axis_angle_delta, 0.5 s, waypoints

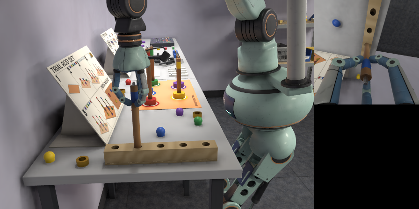R 416 369 181, 0 0 -100, 34 94 0, 13, tips 0 -16 144, 13 7 144, -12 7 143. Base. Camera 347 1066 433, 1 -94 -35, -100 0 -4

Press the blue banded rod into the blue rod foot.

position: 0.0 0.0 3.5; gripper: 0.0; thumb: 0.0 2.2 -1.3; index: -2.6 -1.5 -2.0; middle: 2.5 -1.5 -1.9
